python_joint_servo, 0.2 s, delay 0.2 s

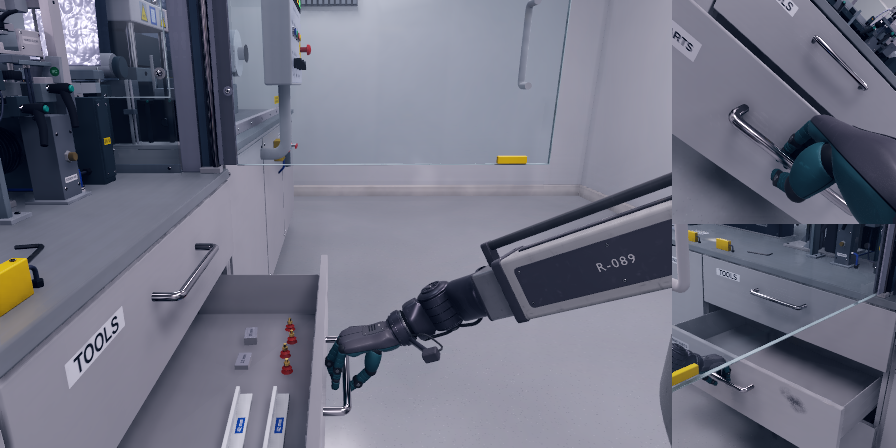R joints -2 57 27 78 -36 -102, 589 146 74, 25 24 -94, 67 66 34, 9, tips 15 36 122, 21 61 122, 4 60 123, -13 60 119, -27 62 108. Torso joints 355. Camera 92 663 597, 68 -68 -29, -71 -71 0
arm.servo_j([-0.032, 1.001, 0.027, 1.355, -0.622, -1.774])
arm.gripper.move(0.009)
arm.move_thumb(0.015, 0.036, 0.122)
arm.move_index(0.021, 0.061, 0.122)
arm.move_middle(0.004, 0.060, 0.123)
arm.move_ring(-0.013, 0.060, 0.119)
arm.move_little(-0.027, 0.062, 0.108)
torso.move(0.355)

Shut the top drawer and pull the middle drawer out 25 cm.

arm.servo_j([-0.030, 1.001, 0.025, 1.350, -0.624, -1.770])
arm.gripper.move(0.022)
arm.move_thumb(0.015, 0.027, 0.122)
arm.move_index(0.021, 0.068, 0.123)
arm.move_middle(0.004, 0.068, 0.123)
arm.move_ring(-0.013, 0.068, 0.119)
arm.move_little(-0.028, 0.070, 0.108)
